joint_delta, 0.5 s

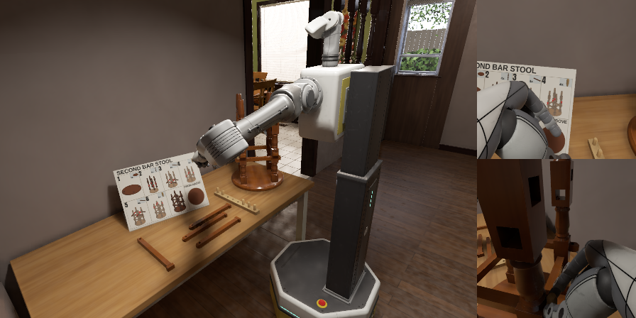R joints 47 74 -82 86 -25 43 123, 538 -294 856, -37 45 -81, 75 66 2, 0, tips 17 40 133, 19 63 135, 7 48 68, -11 46 60. L joints -5 84 -35 132 21 -22 95, 464 317 885, 5 -57 -82, -100 -9 0, 13, tips 15 -30 134, 17 -72 135, 7 -47 80, -11 -43 71. Torso joints 729. Base. Camera -406 1141 1411, 60 -70 -39, -77 -63 -4

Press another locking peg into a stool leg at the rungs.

R496495500493501500495501t513525489i502475488m500499500r500500500 L502500499500501499500500t500500500i500500500m500500500r500500499 B500500500
